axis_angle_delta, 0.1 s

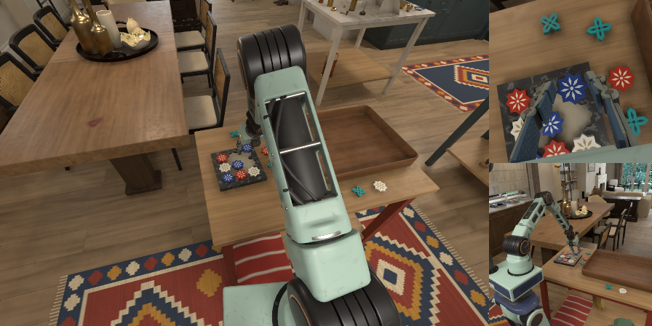R 677 65 79, 47 9 -88, 21 -98 1, 53. Base. Camera -3 130 762, 64 -5 -76, -8 -100 0

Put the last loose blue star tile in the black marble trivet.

position: 0.3 0.1 -1.4; rotation: 0.46 -0.75 -0.48 0.5; gripper: 4.3
